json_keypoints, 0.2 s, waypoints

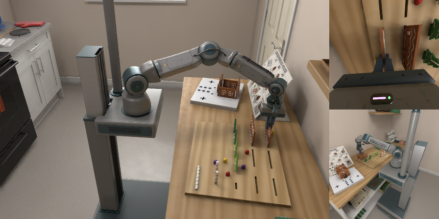R 726 -18 91, 0 0 -100, -100 5 0, 6. Base. Camera 359 -1272 984, -10 83 -55, 99 11 -1
{"arm": {"points": [726.5, -17.9, 210.8, 739.3, -19.2, 90.8, 713.1, -17.8, 90.8]}, "base": [0.0, 0.0, 0.000]}

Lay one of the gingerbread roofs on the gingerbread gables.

{"arm": {"points": [726.8, -18.7, 223.2, 738.3, -19.8, 103.2, 715.0, -18.6, 103.2]}}
